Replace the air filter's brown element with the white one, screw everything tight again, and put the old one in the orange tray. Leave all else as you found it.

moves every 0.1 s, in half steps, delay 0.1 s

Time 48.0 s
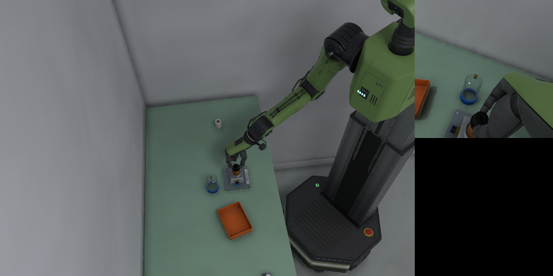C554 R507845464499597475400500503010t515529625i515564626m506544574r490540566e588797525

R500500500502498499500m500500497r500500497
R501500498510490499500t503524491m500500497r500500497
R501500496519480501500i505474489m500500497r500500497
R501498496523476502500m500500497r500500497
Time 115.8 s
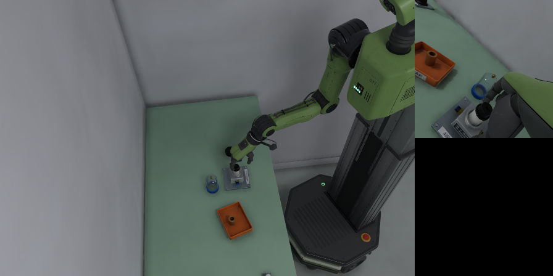C554 R512845466499600500406499466037t515513624i516587625m506544574r490540566e598801513

R475500492500502500500i499491500
R474496466500494500500i499497500
R483498469i500501500
R492500488
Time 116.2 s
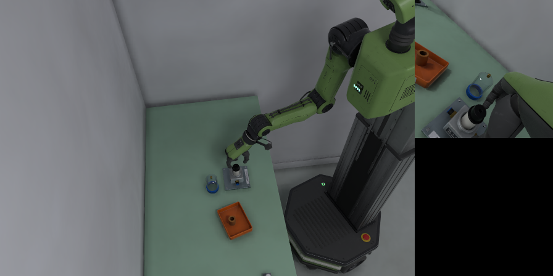C554 R507845464500600500406500466033t515513624i515578626m506544574r490540566e593801509

hold
Ri500501500
hold
hold
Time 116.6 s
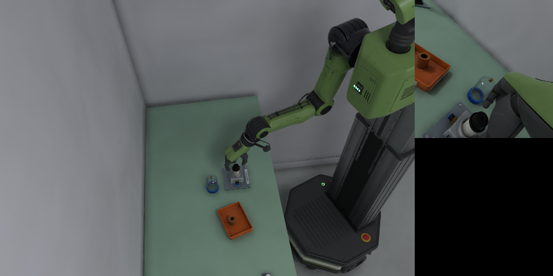C554 R507845464500600500406500465034t515513624i515580626m506544574r490540566e593801509

Rt501505500i500495500
hold
Rt500505500i500495500
Rt500504500i500494500
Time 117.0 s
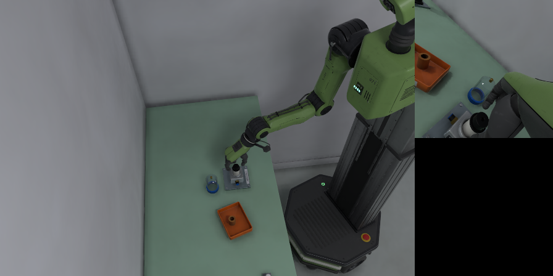C554 R507845463500600500406500465028t515517624i515576626m506544574r490540566e593801508

Rt500504500i500494500
Rt500504500i500494500
Rt500504500i500494500
Rt500504500i500494500
